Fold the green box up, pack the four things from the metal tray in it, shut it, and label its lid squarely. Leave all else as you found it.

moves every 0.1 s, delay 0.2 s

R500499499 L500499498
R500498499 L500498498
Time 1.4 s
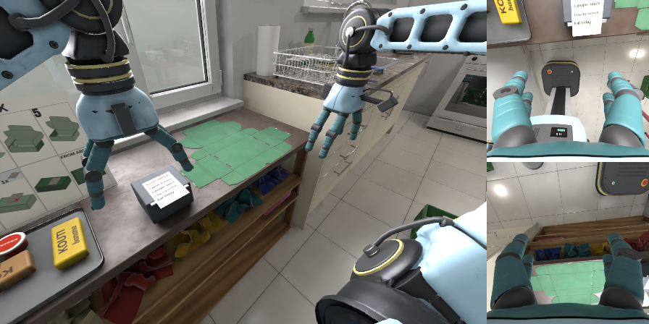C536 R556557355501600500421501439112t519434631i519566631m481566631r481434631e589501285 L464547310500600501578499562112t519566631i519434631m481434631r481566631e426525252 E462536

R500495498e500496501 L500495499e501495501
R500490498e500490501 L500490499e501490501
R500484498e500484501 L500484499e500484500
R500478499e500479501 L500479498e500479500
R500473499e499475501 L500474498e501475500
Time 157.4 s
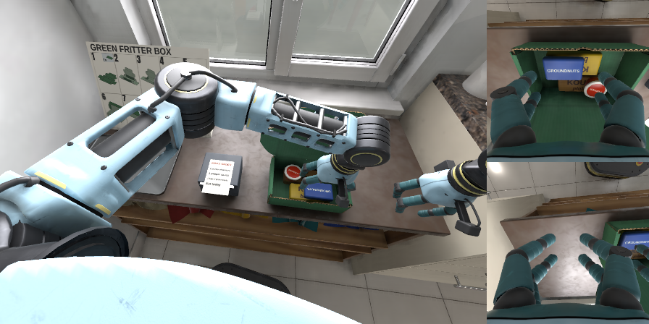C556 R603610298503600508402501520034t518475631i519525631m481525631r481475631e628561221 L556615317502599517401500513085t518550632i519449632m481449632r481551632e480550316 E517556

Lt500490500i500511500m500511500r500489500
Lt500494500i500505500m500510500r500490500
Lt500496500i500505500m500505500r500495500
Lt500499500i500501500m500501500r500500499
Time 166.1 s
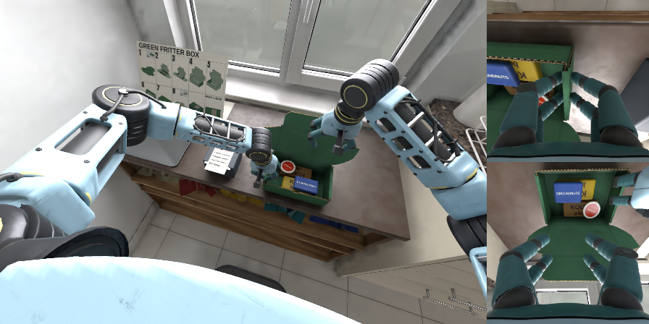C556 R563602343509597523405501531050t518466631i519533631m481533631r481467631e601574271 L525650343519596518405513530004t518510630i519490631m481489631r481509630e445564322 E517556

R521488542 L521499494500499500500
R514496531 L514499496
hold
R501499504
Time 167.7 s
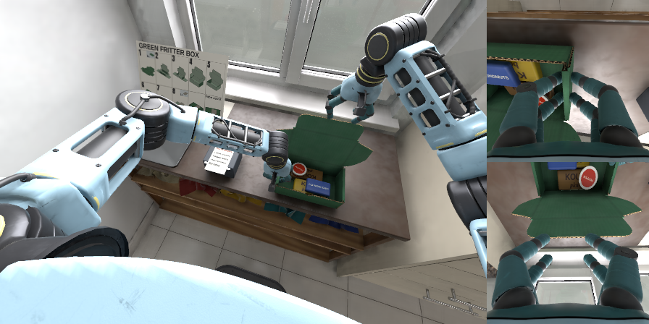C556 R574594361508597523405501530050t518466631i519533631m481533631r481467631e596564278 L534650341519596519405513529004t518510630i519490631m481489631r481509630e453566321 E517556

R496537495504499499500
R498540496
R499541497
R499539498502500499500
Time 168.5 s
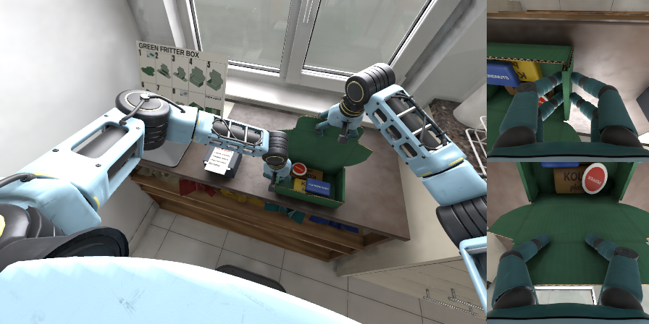C556 R573614359512594533404501529050t519466631i519533631m481534631r481466631e601577269 L534650341519596519405513529004t518510630i519490631m481489631r481509630e453566321 E517556

R497504491539499489500
R497504491539499489500
R497505491539500489500e508522465
R497506491540500488500e501523469
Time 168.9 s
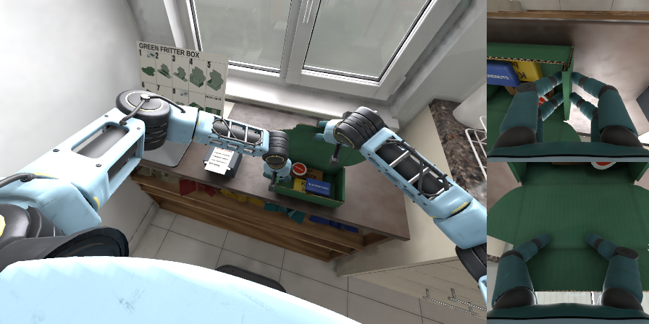C556 R572614358522569569404501530051t519466631i519533631m481534631r481467631e608584256 L534650341519596519405513529004t518510630i519490631m481489631r481509630e454566322 E517556

R497507491540500488500
R497508491540500488500
R497509491539500488500
R496509491537500488500
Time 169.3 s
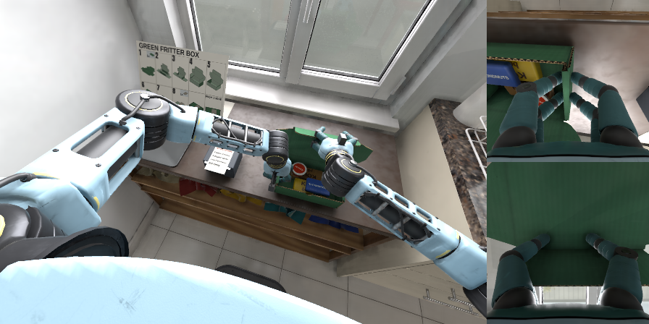C556 R572615355528529592404499530051t518466631i519534631m481534631r481467631e607592246 L534649341519596519405513529004t518510630i519490631m481489631r481509630e453566322 E517556

R495506493527499491500
R496503496513500495500 Lt500490496i500517492m500517492r500485493
R499498500495500501500e503497502 Lt500497499i500506498m500506498r500495498
R501495503481501506500 Lt500501500i500499500m500499500r500501500
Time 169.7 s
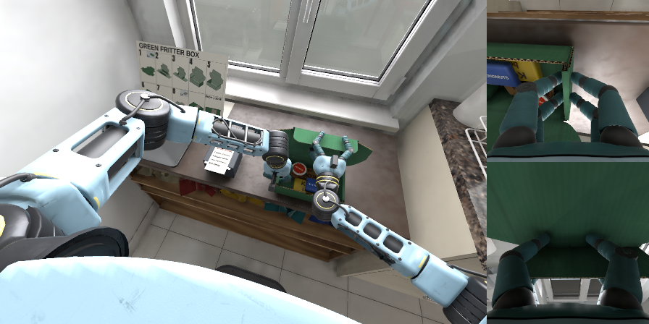C556 R571616353528490595404499529051t518466631i519533631m481533631r481466631e602598244 L534649341519596519405513529004t518510630i519490631m481489631r481509630e453566322 E517556

R502492505472501509500 Lt500503500i500497500m500497500r500503500
R502491506468500510500 Lt500500499i500500499m500500499r500500499
R501492507467499510500 Lt500501500i500499500m500498500r500501500
R501492507466499510500e509476524 Lt500505500i500494500m500495500r500507500
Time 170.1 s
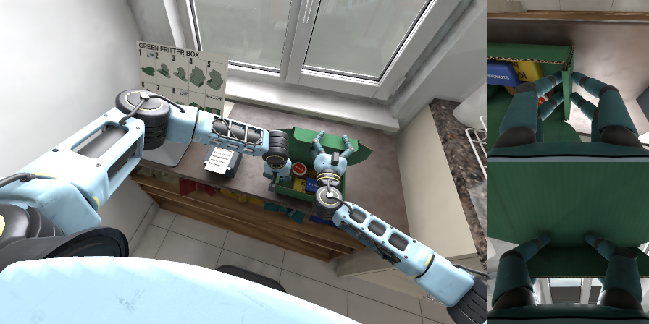C556 R572616354530513595405499530051t518466631i519534632m481534631r481466631e606594245 L534649341519596519405513529009t518512630i519487631m481486631r481512631e453565322 E517556

R500493507466500510500r500500499 Lt500519501i500481500m500483500r500520500
R500492504468500510500 L499496499i500483500r500518500
R499485491477499507500i500500499 L495479499t500512501i500488500
R500477477r500500501 L491459499501501499500t500503500i500496500m500496500r500504500e484478506
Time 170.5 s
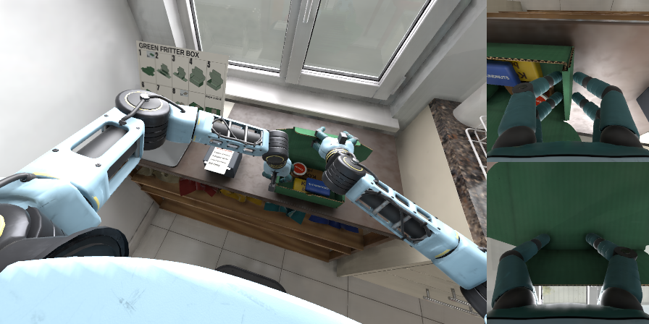C556 R572615356526551582405500530051t518466631i519534632m481534631r481466631e608587253 L534649341519596519405513529029t518523631i519478631m481478631r481522631e453565322 E517556

R501472467r500500501 L483449500505505499500t500503500i500496500m500496500r500504500e475469507
R503471464498499500500t500498500i500502500m500502500r500498501 L474450503509509500500t500506500i500494500m500494500r500506500
R515474465496493500500r500498500 L467461507514514500500t500507500i500493500m500493500r500507500
R530478468493485500500t500496500i500505500m500504500r500496500 L464470511517518500500
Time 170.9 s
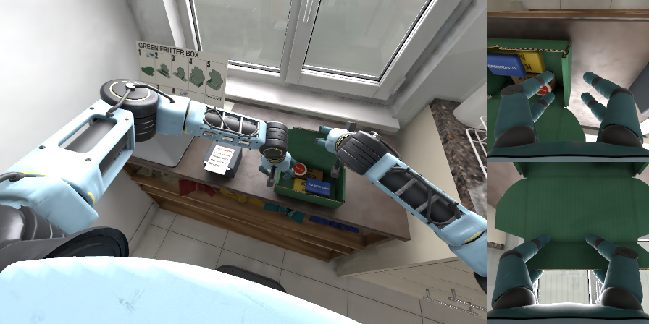C556 R572608349522564574404500528051t518466631i519534631m481534631r481466631e613582250 L531637341520596521406513532045t518531631i519469631m481470631r481530631e445556323 E517556

R545486473490476500500i500504500 L467475517518521500500t500505500i500494500m500494500r500506500
R554493478488471501500t500495500i500505500m500505500r500495500 L473475522516523500500t500505500i500494500m500494500r500506500
R561502486486468501500 L483473531512525499500
R566510494486468500500t500496500i500504500m500504500r500496500 L493472539508527498500t500503500i500496500m500496500r500504500
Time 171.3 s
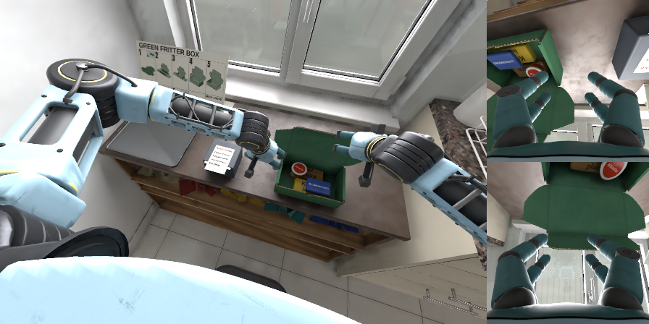C556 R582602338508571570400502509059t518463631i519538631m481537631r481463631e625570235 L520625346527590534416505553059t518538631i519463631m481463631r481537631e430550322 E517556

R569520503487468499500m500503500r500497500 L503471546505528498500i500498500
R565527508488470498500 L508471547503527498500
R544522507492479498500 L508478533503519498500
R521512503 L504487517e504494501
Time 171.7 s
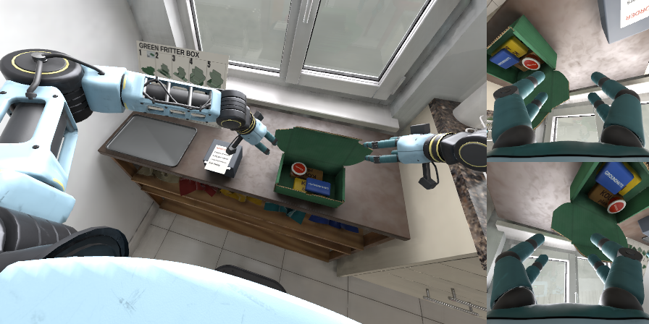C556 R604607337484582555404501471067t518458631i519541631m481541631r481459631e627565232 L518616360539586532437500577067t518541631i519458631m481458631r481542631e426545321 E517556

hold
hold
R499499498500500499500
hold
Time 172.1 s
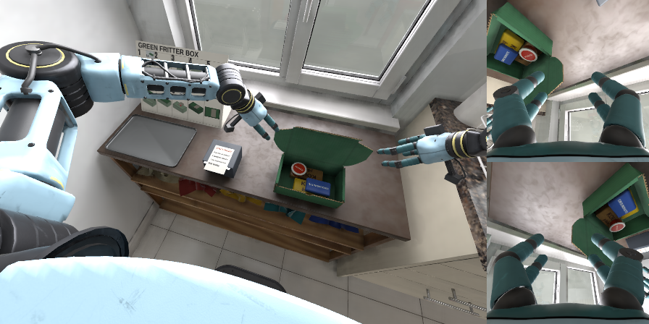C556 R612611338477585548409500458067t518458631i519542631m481542631r481458631e626566234 L520611365544585528447499585067t518542631i519458631m481458631r481542631e426544320 E517556

hold
hold
hold
hold
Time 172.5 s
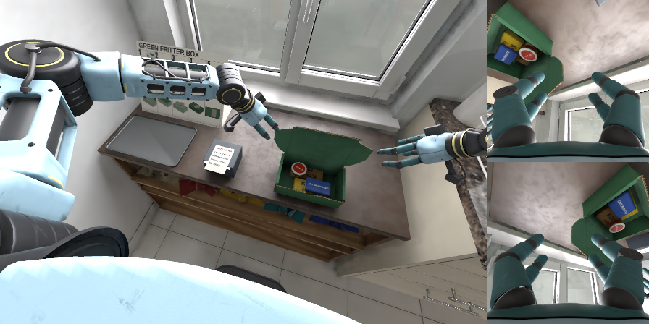C556 R612611338478585548409500458067t518458631i519542631m481542631r481458631e626566234 L520611366544585528447499585067t518542631i519458631m481458631r481542631e426544320 E517556

R498499499 L498499498
R498499499
L498500499
hold
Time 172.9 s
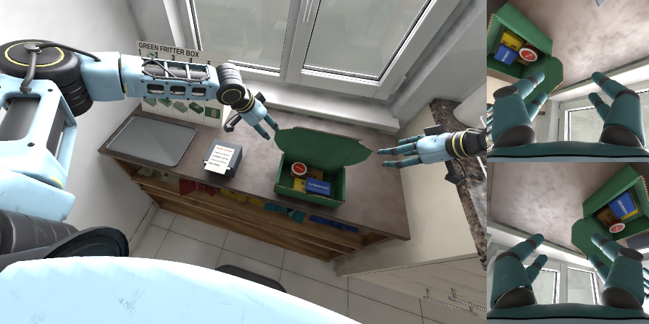C556 R612611338478585548409501458067t518458631i519542631m481542631r481458631e626566234 L520611366544585529447499585067t518542631i519458631m481458631r481542631e426544321 E517556

hold
hold
R490508508499500500500 L513509501499500500500
R481518517 L526519503
R476523522 L532524503
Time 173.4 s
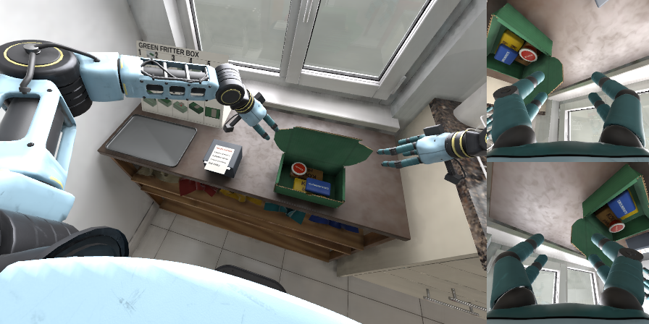C556 R612611338478585548409501458067t518458631i519542631m481542631r481458631e626566235 L519612366544585529447499585067t518542631i519458631m481458631r481542631e427544321 E517556

R477523520499500500500 L531522503499500500500
R478520516 L527519501
R478518514 L525518500
R478517514 L525517500
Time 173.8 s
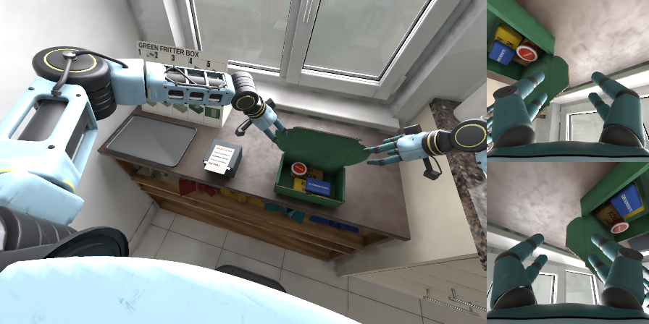C556 R604619344478586547409499458067t518458631i519542631m481542631r481458631e622571242 L530619367544586527447501585067t518542631i519458631m481458631r481542631e438549323 E517556

R479517513t500505500i500495500m500495500r500505500 L524517500501499500500t500495500i500505500m500505500r500495500
R482511507501504500500 L518512496501496500500
R485506499501508500500t500510500i500489500m500490500r500510500e499501501 L511506491501492500500t500490500i500510500m500511500r500489500
R487501492500514500500t500502500i500496500m500497500r500503500 L505501487501487500500t500498500i500504500m500504500r500496500
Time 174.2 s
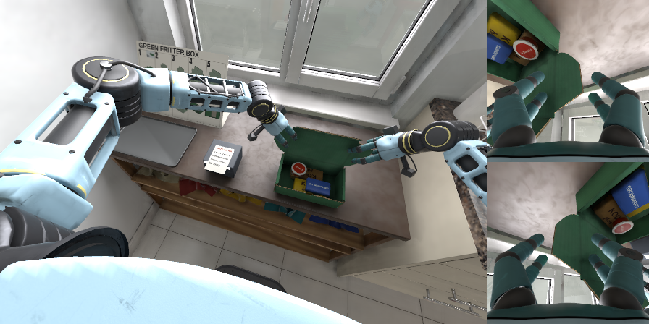C556 R597625350478586547409499458064t518460631i519540631m481540631r481460631e619574247 L539626367544586527446501584063t518540631i519460631m481460631r481540631e447553324 E517556

R488499490500518500500t500506499i500490499m500491499r500509499 L503499485500482500500t500494499i500510499m500510499r500490499e511492500
R489499490500520500500t500499500i500495500m500495500r500505500 L502499486500479500500t501500500i500505500m500501500r500495500
R491499492500522500500i500490500m500499500r500510500 L502499488500478500500i500510500r500490500
R492499493500522500500t500504500i500497500m500496500r500504500 L503499489501477500500t500496500i500504500m500505500r500497500
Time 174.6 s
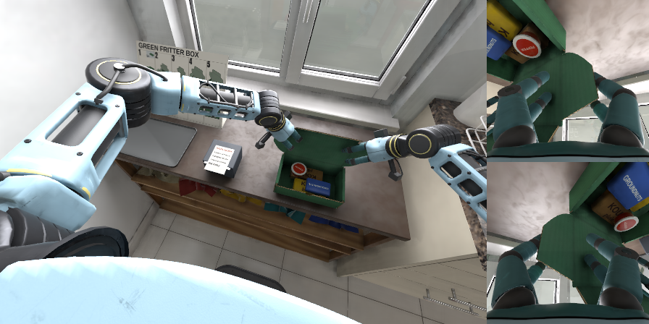C556 R594627348486586550404500474050t518465631i519532631m481533631r481467631e620574245 L541627364538586534434500575050t518535631i519468631m481467631r481532631e450551324 E517556

R491499494500523499500t500510499i500490498m500488498r500510498 L503499490501477500500t500490499i500510498m500513498r500490498
R491499494500523499500t500515497i500485495m500480495r500515495 L504499490501477500500t500485497i500515495m500520495r500485495
R491499494501523499500 L504499491501477500500t500487497m500518495
R490499495503523499500t500515497i500485496m500482495r500515495 L505498491502477500500t500485497i500515495m500518495r500485496
